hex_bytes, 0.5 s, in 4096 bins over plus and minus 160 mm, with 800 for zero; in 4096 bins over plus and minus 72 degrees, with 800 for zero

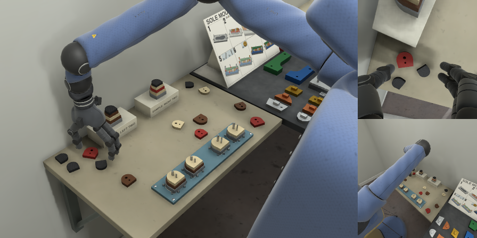R -265 914 975, 8 100 -3, 93 -8 -37, 110, tips 0 -67 176, 15 65 178, -15 65 178. Base. Camera 967, 1 63 78, 100 -1 0

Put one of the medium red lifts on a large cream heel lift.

88D6A07CF86980D71C7AC8008BE8018007127F380071D7F3800800800
